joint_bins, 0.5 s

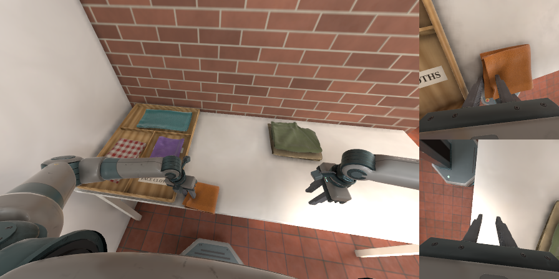R joints 90 70 -123 128 68 -65 -26, 409 -379 940, 0 0 -100, 100 0 0, 39. L joints 42 44 -83 122 50 -76 70, 387 147 821, -2 -17 -98, -13 -98 17, 37. Torso joints 856. Base. Head 8 50. Camera 131 9 1577, 63 9 -77, 14 -99 0

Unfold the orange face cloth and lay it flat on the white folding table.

128 128 128 128 128 128 128 79 129 124 127 129 125 121 133 53 128 128 128 128 128 128
